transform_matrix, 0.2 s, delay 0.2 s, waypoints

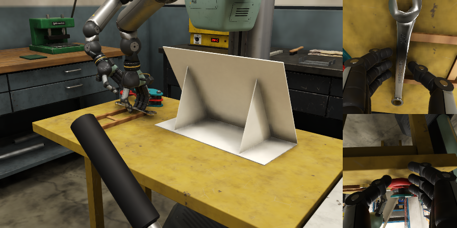R 402 -235 892, -30 61 -73, -90 -44 0, 28, tips 0 -23 144, 23 22 146, 0 22 146, -23 22 146. L 424 2 882, -5 -1 -100, 93 36 -5, 26, tips 0 23 145, 23 -21 147, 0 -21 147, -23 -21 147. Base. Camera 864 1139 1263, -44 -84 -32, -89 46 0
right matrix: 0.320 -0.899 -0.301 0.402 -0.660 -0.439 0.609 -0.235 -0.679 0.004 -0.734 0.892; gripper: 0.028; thumb: 0.000 -0.023 0.144; index: 0.023 0.022 0.146; middle: 0.000 0.022 0.146; ring: -0.023 0.022 0.146
left matrix: -0.358 0.933 -0.047 0.424 0.934 0.357 -0.014 0.002 0.003 -0.049 -0.999 0.882; gripper: 0.026; thumb: 0.000 0.023 0.145; index: 0.023 -0.021 0.147; middle: 0.000 -0.021 0.147; ring: -0.023 -0.021 0.147
base: 0.000 0.000 0.000

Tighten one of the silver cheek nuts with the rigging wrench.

right matrix: 0.324 -0.899 -0.297 0.401 -0.656 -0.439 0.614 -0.235 -0.682 -0.004 -0.731 0.893; thumb: 0.000 -0.024 0.145; middle: 0.000 0.023 0.146
left matrix: -0.358 0.933 -0.038 0.424 0.934 0.357 -0.019 0.002 -0.005 -0.042 -0.999 0.883; gripper: 0.012; thumb: 0.000 0.016 0.145; index: 0.023 -0.013 0.147; middle: 0.000 -0.013 0.147; ring: -0.023 -0.011 0.147
